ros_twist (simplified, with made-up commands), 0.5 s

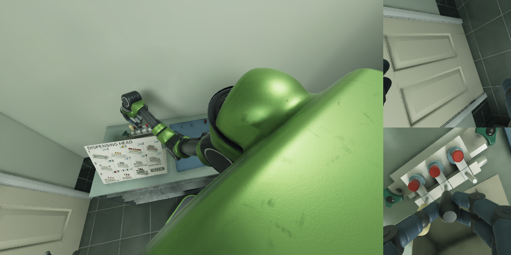R 680 -234 234, -6 -1 -100, -91 -41 5, 12, tips 0 -15 145, 12 14 146, -12 15 146. L 427 422 110, 68 18 -71, -68 -18 -71, 126, tips 0 75 145, 12 -74 147, -12 -74 147. Base. Head -52 55. Camera 78 -57 919, 35 -45 -82, -79 -61 0

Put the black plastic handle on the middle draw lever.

right_twist: {linear: {x: -0.001, y: 0.000, z: -0.014}, angular: {x: 0.00, y: 0.00, z: 0.00}}
right_gripper: {position: 0.000}
right_thumb: {thumb_x: 0.000, thumb_y: 0.000, thumb_z: 0.000}
right_index: {index_x: 0.000, index_y: 0.000, index_z: 0.000}
right_middle: {middle_x: 0.000, middle_y: 0.000, middle_z: 0.000}
left_twist: {linear: {x: 0.000, y: 0.000, z: 0.000}, angular: {x: 0.00, y: 0.00, z: 0.00}}
left_gripper: {position: 0.126}
left_thumb: {thumb_x: 0.000, thumb_y: 0.000, thumb_z: 0.000}
left_index: {index_x: 0.000, index_y: 0.000, index_z: 0.000}
left_middle: {middle_x: 0.000, middle_y: 0.000, middle_z: 0.000}
cmd_vel: {linear: {x: 0.000, y: 0.000}, angular: {z: 0.000}}
head: {pan: 0.00, tilt: 0.00}
